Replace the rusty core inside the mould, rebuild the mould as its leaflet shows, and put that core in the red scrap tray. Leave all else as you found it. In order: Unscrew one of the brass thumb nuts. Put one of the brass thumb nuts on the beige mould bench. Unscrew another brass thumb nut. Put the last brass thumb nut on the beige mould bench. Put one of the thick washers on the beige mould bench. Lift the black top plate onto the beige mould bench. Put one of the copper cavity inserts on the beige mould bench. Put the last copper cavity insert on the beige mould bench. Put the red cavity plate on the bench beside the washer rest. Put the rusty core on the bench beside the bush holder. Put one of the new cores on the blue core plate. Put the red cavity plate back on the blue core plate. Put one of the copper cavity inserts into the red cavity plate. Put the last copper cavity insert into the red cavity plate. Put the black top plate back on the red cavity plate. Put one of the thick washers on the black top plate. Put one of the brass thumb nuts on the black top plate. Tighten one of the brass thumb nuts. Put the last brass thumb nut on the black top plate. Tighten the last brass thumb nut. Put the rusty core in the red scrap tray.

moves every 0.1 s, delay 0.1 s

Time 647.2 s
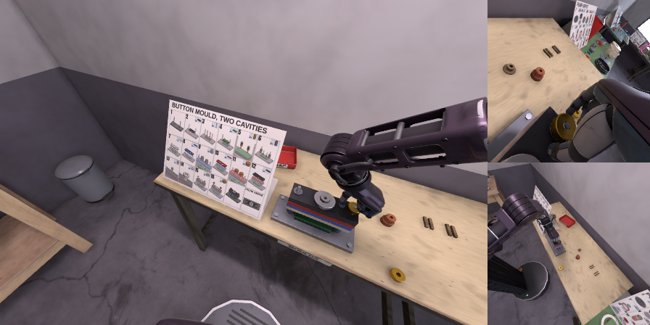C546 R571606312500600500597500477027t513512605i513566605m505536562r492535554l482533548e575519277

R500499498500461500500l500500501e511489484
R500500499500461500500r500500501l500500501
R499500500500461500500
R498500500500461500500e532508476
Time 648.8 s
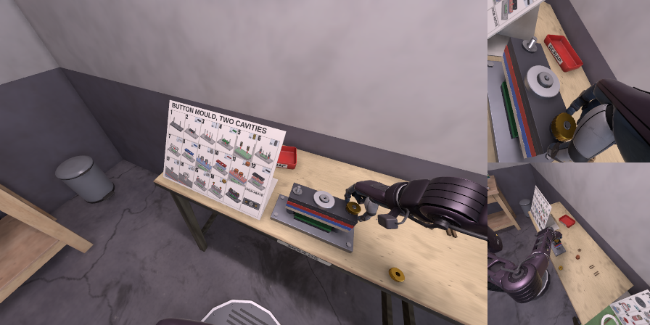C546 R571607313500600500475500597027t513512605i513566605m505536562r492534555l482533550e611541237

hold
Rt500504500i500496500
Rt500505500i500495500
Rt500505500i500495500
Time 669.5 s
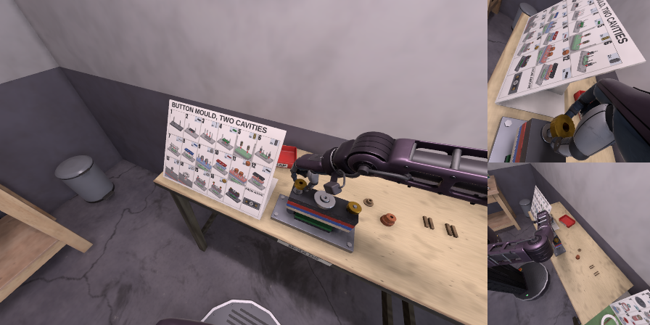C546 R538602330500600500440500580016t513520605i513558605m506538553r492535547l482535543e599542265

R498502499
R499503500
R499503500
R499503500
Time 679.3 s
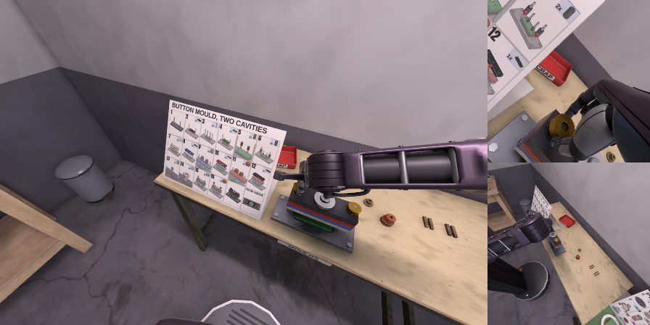C546 R540605329500600501534499594016t513520604i513558605m506537553r491535547l482535543e587533275

R498500499500527499500e466477514
R498500499500527499500e464477513
R498500499500528500500e466482512
R498500499500528500500e466484510
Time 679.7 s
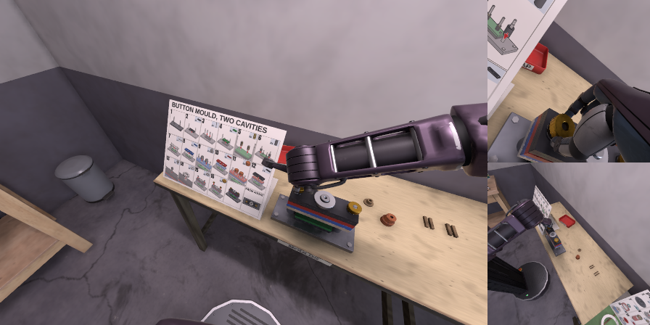C546 R540605328500600501565499576015t513520604i513558605m506537553r491535547l482535543e575526281

R498500500500527500500e465485508
R499499500500527500500e467488507
R499499500500527500500
R499500500500527500500e487508509
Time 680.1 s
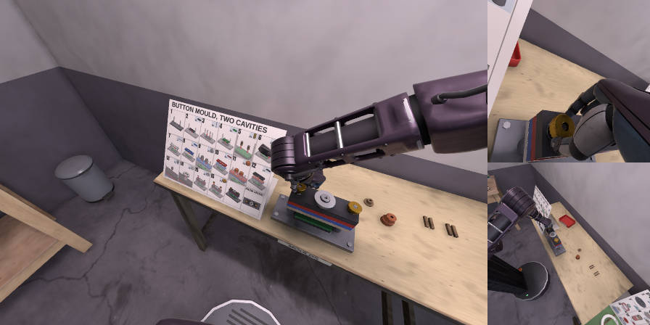C546 R540604328500600501588500548016t513520604i513558605m506537553r491535547l482535543e563520284

R499500500500525500500
R499500500500517500500
hold
hold
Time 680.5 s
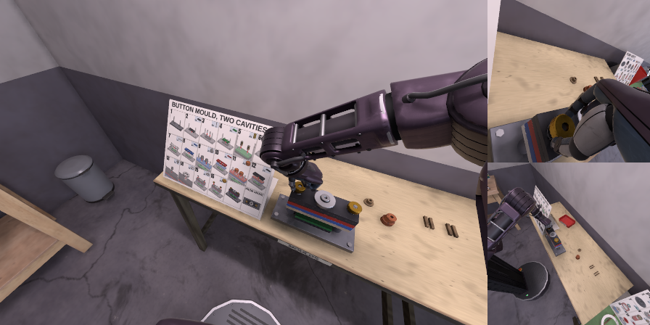C546 R540604328500600501598500522016t512520604i513558605m506537553r491535547l482535543e558522287

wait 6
Rt502507499i501492499
Rt500501500i500499500
Rt500498500i500502500
Rt500496500i500504500
Rt500493500i500507500m500499502r500500501l500500501
Rm500500505l501498502
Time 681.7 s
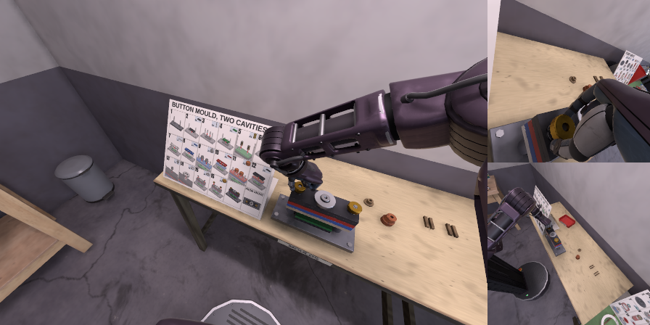C546 R540604328500600501598500522021t512516605i513562606m506537553r491535547l482535543e558523287

Rm500499506r500499505l500498504
Rt501499500m500500505r500499504l500499503
R500500499500494500500m499500504
R500500499500482500500r500500502l500500501
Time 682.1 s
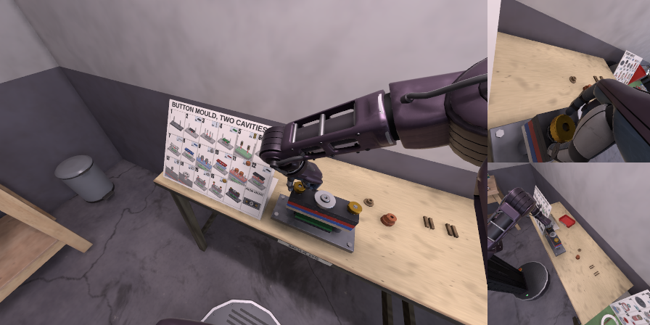C546 R540604328500600501598500522027t512512605i513567606m506536560r491534552l482533547e558523287

R500500499500472499500i499500500m500500502l500500501e510489491
R499500499500467499500r500500502l500500501
R499499500500466500500r500500502l501500501
R499500500500466500500l501500501e526499489
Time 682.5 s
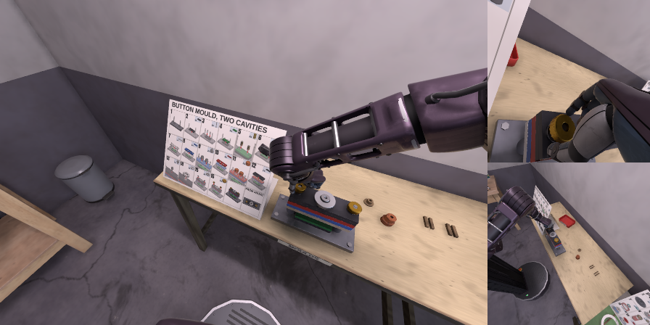C546 R540605328501600501584499555027t513512605i512567606m505536562r491534554l482533548e561520285

R500499500500467500500r500500501l500500501e533506488
R499500499500467500500l500500502e539515488
R499500500500467500500
R499500500500467500500
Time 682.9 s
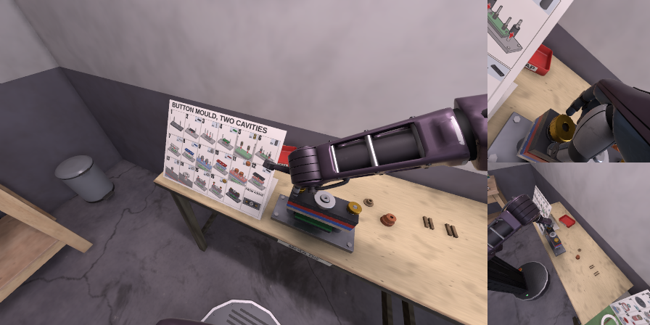C546 R540605329500600501552499586027t513512605i512567606m505536562r491534555l482533550e573522280

R499499500500467500500
R499499499500467500500
R499499499500466500500e524507483
R499500499500466500500e523510484
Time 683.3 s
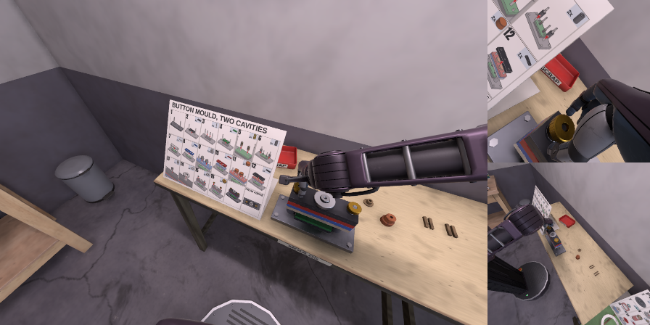C546 R539605329500600501510499599027t513512605i512567606m505536562r491534555l482533550e583524274

R499500500500467500500e521511485
R499500500500467500500e518512487
R498500500500467500500e516514490
R499500500499466500500e512511493
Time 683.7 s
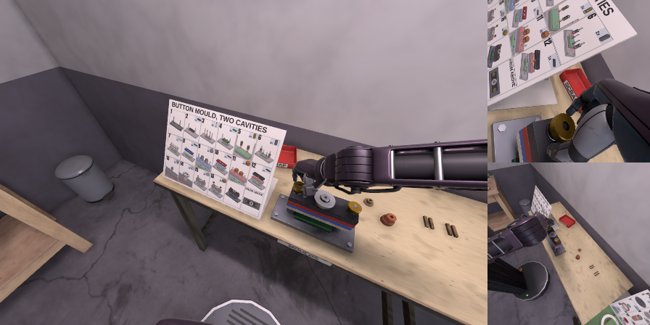C546 R539605329500600500467500594027t513512605i512567606m505536562r491534555l482533550e590527269

R499499500500473500500
R498499501501484500500
hold
hold
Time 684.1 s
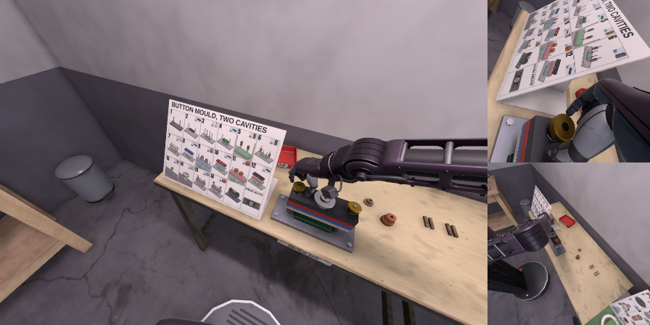C546 R538605330500600501440499580027t513512605i512567606m505536562r491534555l482533550e593530267

Rt500505500i501495500
hold
Rt500505500i500494500
Rt500505500i500494500
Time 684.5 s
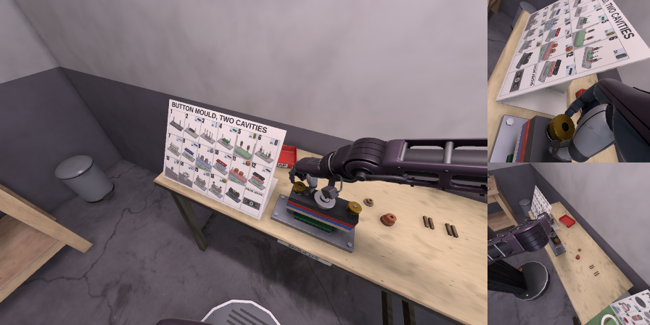C546 R538605330500600501440499580021t513516605i513562606m505536562r491534555l482533550e593530267

Rt500504500i500494500
Rt500499500
Rt500505499i500493499l500500499
Rt501512498i502488497m500500498r500500498l500500498
Rt501517496i502485495m500500497
Rr500500498l501500498
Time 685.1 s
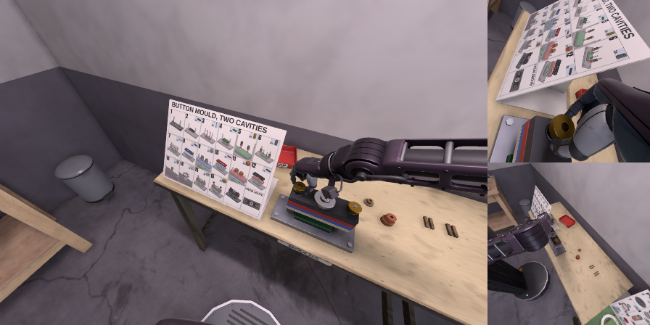C546 R538605330500600501440499580016t513518605i513558606m506536561r491534554l482533549e594530267

Rt501517496i502483495m500500497r500500498l501501498
Rr500500498
Rt501511497i502488497m500500497r500500498l500500498
R498499499t501508498i501492498r500500498l500500498
Rm500500497r500500498
Rt501508499m500501498r500501498l500501499
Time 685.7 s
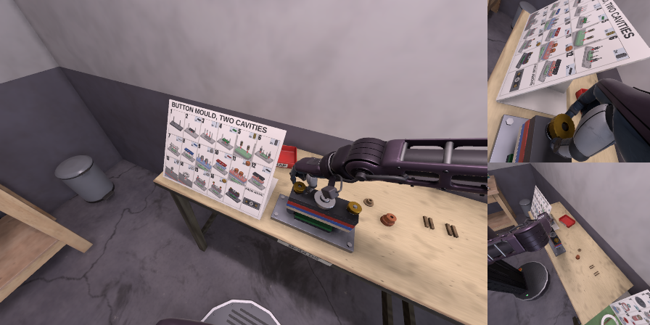C546 R538605329500600501440500580016t513519604i512558605m506537556r491534550l482534545e593530267

R498499499l500501499
hold
hold
R498499498500510500500
R498499498499520500500
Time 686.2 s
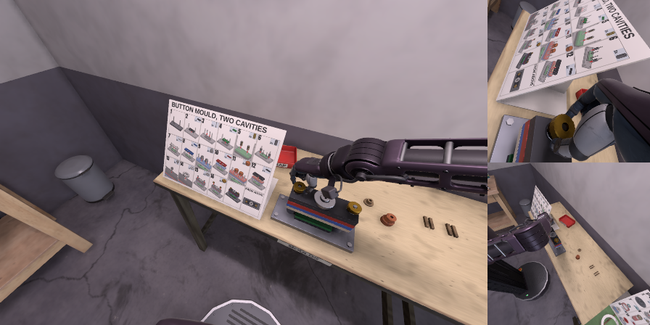C546 R538605329500600501441500580017t512518605i512558605m506537554r492535549l482535544e593530267

R498499498500527500500t502509498i502490498r500501500
R498499499500528500500t503510498i502488498r500501499
R499499499501528500500t504511498i502486497m500500499l500500499
R499499500501528500500t503513497i501485496r500501499
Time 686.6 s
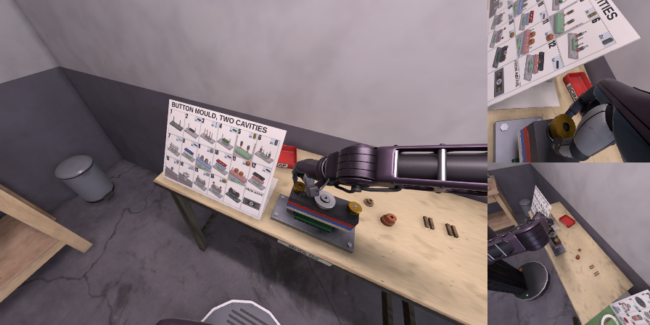C546 R538604329500600500471500596016t512519604i513559606m506537554r492536548l482535544e593531268

R498499500501528500500t503514497i502483496r500501499
R498499499500527500500t502513497i502485496
R498500499500527500500t502508499i502490498e486498514
R498500499500527500500t502510498i501489497
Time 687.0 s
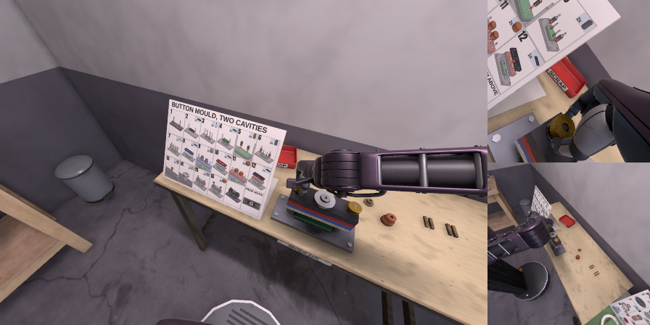C546 R539605329500600501506499600016t512519605i513558606m506537553r492536547l482535543e591533271

R498500499500528499500t502511498i501487497e480494516
R498500499500528499500t503513497i502486496e474487516
R498499499500528499500t503515496i502484495e468478515
R498499499500527500500t503516496i502483495e468480514
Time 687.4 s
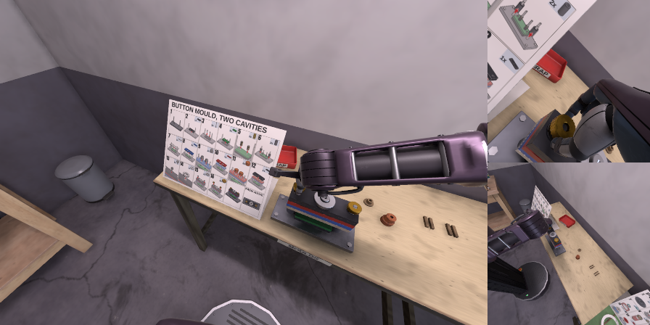C546 R539605329500600501542499591016t512519605i513558606m506537553r492536547l482535543e583531277

R498499499500527500500e468482512
R499499499500528500500e469486511
R498499499500528500500e467486510
R498500499500528500500e465485509
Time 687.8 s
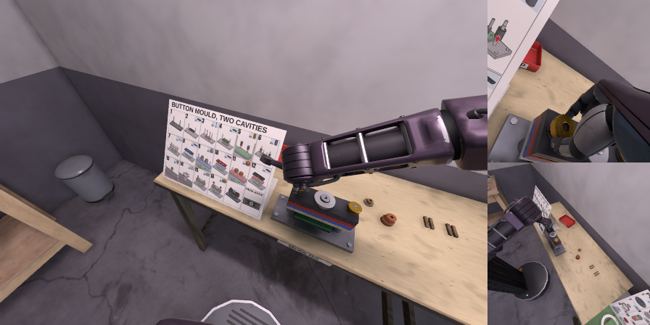C546 R540605329500600501571499570016t512520604i512558606m506537553r492536547l482535543e572524282

R498499499500527500500e466487508
R498499499500527500500
R498499499499528500500e486508509
R498500499499526500500
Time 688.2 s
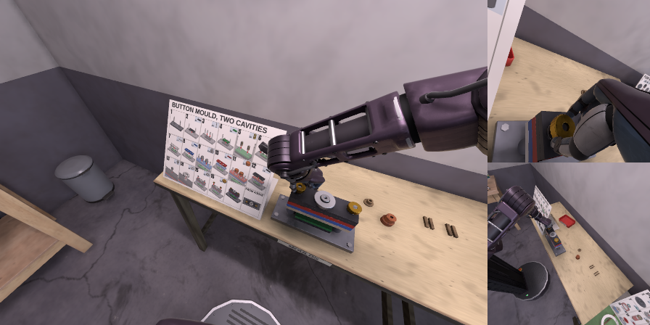C546 R540605328500600501592499540016t513520604i512558606m506537553r492536547l482535543e561520285

R498500499500517500500
hold
R498499499
hold
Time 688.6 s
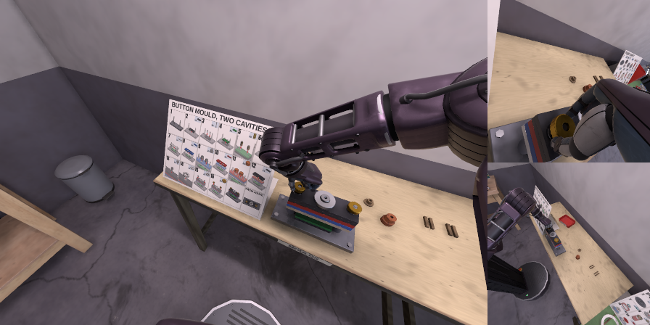C546 R540605328500600501598499521016t513520604i512558606m506537553r492536547l482535543e558523287

hold
Rt501508498i501491498
Rt499500500i500499500
Rt500498500i500502500
Rt500496500i500504500
Rt500492500i500508500m500499502r500500501l500500501
Rt500494500m500500505r500497503l500499503
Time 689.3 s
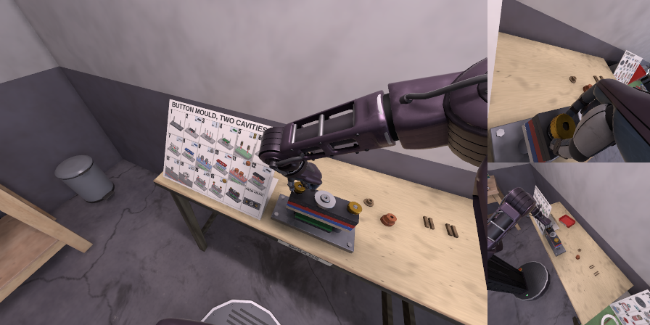C546 R539605328500600501598500521021t512517604i512563606m506537553r492536547l482535543e558523287

Ri500503499m500499506r500499503l500499502
Ri501500499m500500505r500498503l501499504
R500500500500494500500m500500504r500498503
R500500500500482500500r500498503l500499503
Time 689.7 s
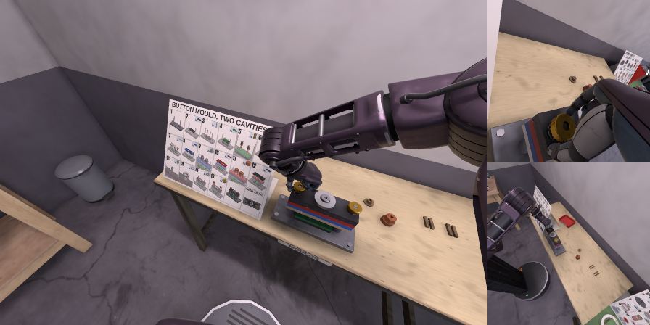C546 R539605328500600501598500522027t512512604i512567605m506536560r492534551l482533547e558523287

R500500499500472499500r500500502e509489491
R499499499500467499500l500500502
R499499499500466500500m500500501r500501501
R499499499499466500500r500500501e526499489
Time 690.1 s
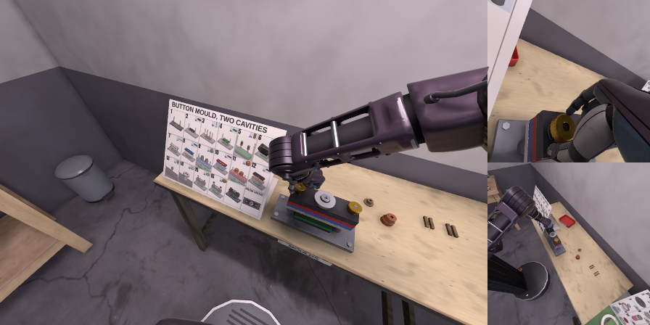C546 R540605328501600501584499555028t512512604i513567605m506537562r492533554l482533550e561520285

R500500499500467500500r500500501e533506489
R499500500500467500500e539515488
R499500500500467500500
R499499500500467500500
